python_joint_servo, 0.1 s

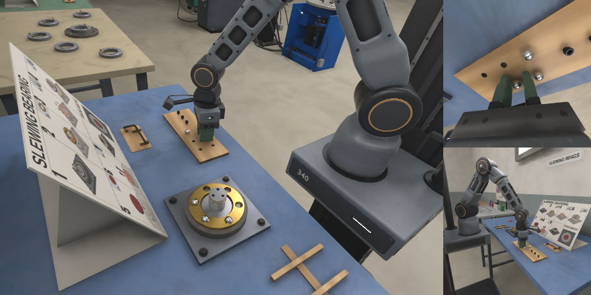R joints 50 30 117 0 33 -29, 317 -305 22, 0 0 -100, -35 -94 0, 24. Torso joints 505. Base. Camera 652 214 482, -47 -61 -63, -83 55 8
arm.servo_j([0.870, 0.519, 2.049, -0.003, 0.575, -0.511])
arm.gripper.move(0.024)
torso.move(0.505)
base.move(0.000, 0.000, 0.000)

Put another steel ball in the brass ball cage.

arm.servo_j([0.871, 0.518, 2.052, -0.003, 0.574, -0.512])
arm.gripper.move(0.011)
